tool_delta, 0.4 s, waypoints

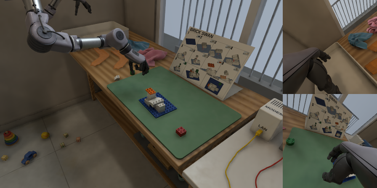R -22 515 895, -1 100 0, 100 1 -4, 41, tips 15 19 124, 23 76 125, 5 75 125, -11 40 66, -27 38 59. L -467 369 1587, 0 100 0, -82 0 -58, 96, tips 15 12 123, 26 -105 124, 5 -106 125, -16 -106 122, -40 -102 103. Base. Camera 631, -1 60 80, 100 1 0

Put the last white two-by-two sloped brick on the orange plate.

R533454514500500549501t500499500i500499500m500500500r500500501l500500501 L500500500t500500500i500500500m500500500l500500500 B500500500
